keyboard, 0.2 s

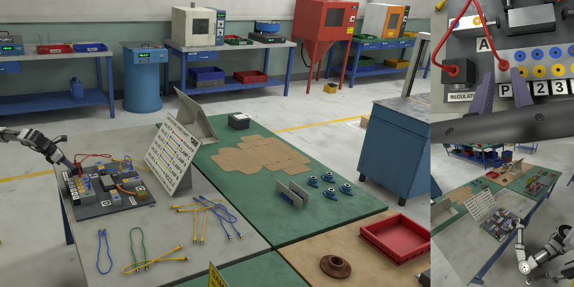R -640 881 1548, 50 79 36, 58 0 -81, 25. Base. Camera 1003, 2 43 90, 100 -5 0

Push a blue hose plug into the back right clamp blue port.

> a3 r11 s4
